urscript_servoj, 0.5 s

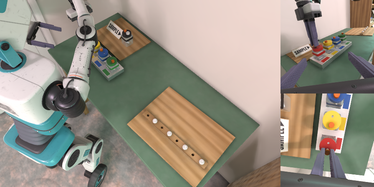R joints 95 -16 -84 31 -91 97 -18, 555 73 120, 0 0 -100, -91 42 0, 15. L joints 40 82 -62 107 -11 43 -104, 444 202 118, 33 -92 -21, -94 -33 0, 128. Torso joints 338. Base. Camera -199 -640 996, 48 23 -84, 43 -90 0
servoj([1.6666, -0.2878, -1.4588, 0.5383, -1.5940, 1.6929, -0.3072]) # right
rq_move(224) # right
servoj([0.6958, 1.4311, -1.0756, 1.8741, -0.1929, 0.7585, -1.8173]) # left
rq_move(0) # left
set_torso([0.338])
set_base([0.000, 0.000, 0.0000])

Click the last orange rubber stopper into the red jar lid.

servoj([1.6608, -0.2778, -1.4605, 0.5559, -1.5951, 1.6894, -0.3001]) # right
rq_move(238) # right
set_base([0.000, 0.000, 0.0002])
